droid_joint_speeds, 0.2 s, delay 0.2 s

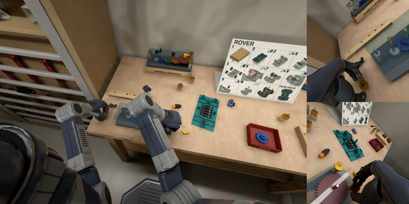R joints -72 34 35 76 -58 -112 95, 402 6 84, 1 0 -100, 34 -94 1, 18, tips 14 30 124, 24 63 126, 6 61 125, -10 43 56, -22 42 51. L joints 92 -1 -56 104 21 -72 -37, 412 346 33, 0 0 -100, -100 1 0, 34, tips 15 -23 125, 24 -71 125, 6 -72 126, -10 -40 66, -21 -39 60. Torso joints 654. Base. Head 12 55. Camera 102 16 685, 56 12 -82, 21 -98 0

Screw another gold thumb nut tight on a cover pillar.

[0.00, -0.01, 0.00, 0.01, 0.00, 0.00, 0.00, 0.72, -0.002, -0.017, 0.001, 0.004, 0.015, 0.001, 0.000, 0.018, 0.001, 0.000, 0.000, 0.000, 0.000, 0.000, 0.000, 0.00, -0.01, 0.00, 0.01, 0.00, 0.00, -0.01, 0.65, 0.000, 0.000, 0.000, 0.000, 0.000, 0.000, 0.000, 0.000, 0.000, 0.000, 0.000, 0.000, 0.000, 0.000, 0.000, 0.000, 0.000, 0.000, 0.00, 0.00, 0.00]
